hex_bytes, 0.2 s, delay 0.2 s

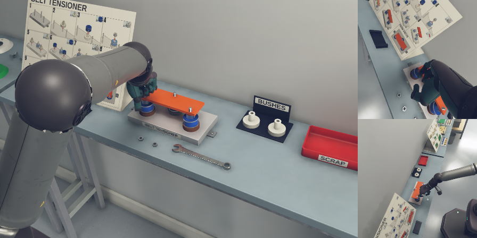R -148 663 864, -1 100 -2, -6 2 100, 9, tips 17 30 106, 17 65 108, 6 43 74, -10 41 66, -21 40 59. Base. Camera 1641, -4 64 77, 100 6 0

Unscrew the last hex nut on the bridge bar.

81C85E7F97F97F2B1EE78800800800800800800800800800800800800800800800800800800
